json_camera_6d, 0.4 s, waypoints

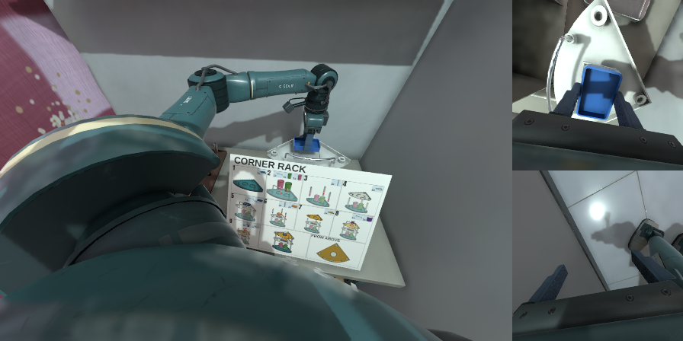R 236 924 415, 3 71 71, -94 -22 26, 110. L 178 -101 617, 0 70 71, 14 -71 69, 56. Base. Head 52 46. Camera 1384, 0 -70 -72
{"right": {"position": [0.236, 0.924, 0.415], "rotation": [-0.339, 0.672, -0.658, -0.940, -0.222, 0.258], "gripper": 0.110}, "left": {"position": [0.178, -0.101, 0.617], "rotation": [-0.990, -0.106, 0.098, 0.144, -0.707, 0.692], "gripper": 0.056}, "base": [0.000, 0.000, 0.000], "head": [0.901, 0.801]}

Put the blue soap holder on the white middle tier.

{"right": {"position": [0.236, 0.923, 0.415], "rotation": [-0.339, 0.672, -0.658, -0.940, -0.222, 0.258], "gripper": 0.110}, "left": {"position": [0.185, -0.087, 0.633], "rotation": [-0.988, -0.108, 0.106, 0.151, -0.709, 0.689], "gripper": 0.053}, "base": [0.000, 0.000, 0.000], "head": [0.901, 0.801]}
